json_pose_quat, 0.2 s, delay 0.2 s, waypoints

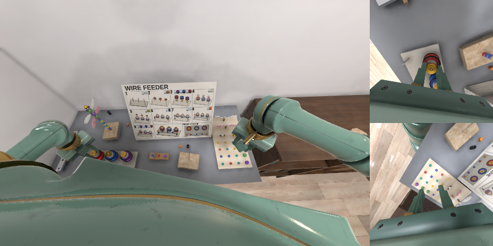R 318 -161 193, 0 0 -100, 42 91 0, 36. L 191 473 73, 0 0 -100, 95 -31 0, 25. Base. Head 12 59. Camera 107 14 639, 50 11 -86, 21 -98 0
{"right": {"position": [0.318, -0.161, 0.193], "rotation": [0.000, 0.217, 0.976, -0.001], "gripper": 0.036}, "left": {"position": [0.191, 0.473, 0.073], "rotation": [0.002, 0.809, 0.587, -0.001], "gripper": 0.025}, "base": [0.000, 0.000, 0.000], "head": [0.209, 1.029]}

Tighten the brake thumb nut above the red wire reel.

{"right": {"position": [0.317, -0.161, 0.193], "rotation": [0.001, 0.221, 0.975, -0.002], "gripper": 0.035}, "left": {"position": [0.191, 0.475, 0.073], "rotation": [0.001, 0.977, 0.212, -0.001], "gripper": 0.039}, "base": [0.000, 0.000, -0.001], "head": [0.208, 1.029]}
